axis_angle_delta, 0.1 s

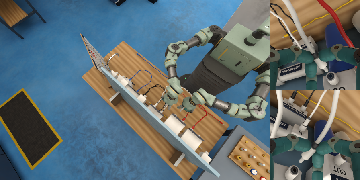R 630 -122 339, 8 10 -99, -6 99 9, 7, tips 0 -15 132, 7 7 132, -6 9 131. L 572 -30 313, 18 -9 -98, -3 100 -9, 8, tips 0 15 132, 8 -6 132, -4 -9 130. Base. Camera 919 -105 1301, -20 -26 -94, -69 72 -5

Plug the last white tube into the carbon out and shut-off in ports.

right position: 2.5 0.6 -0.5; rotation: 0.03 -0.22 0.98 2.6; gripper: 0.0; thumb: 0.0 1.4 -0.9; index: -1.5 -1.2 -1.4; middle: 1.0 -1.2 -1.1
left position: 2.5 -0.6 -0.8; rotation: -0.19 -0.15 -0.97 2.6; gripper: 0.0; thumb: 0.0 -1.4 -0.9; index: -1.5 1.0 -1.4; middle: 0.9 1.2 -1.1
base: 0.0 0.0 0.0
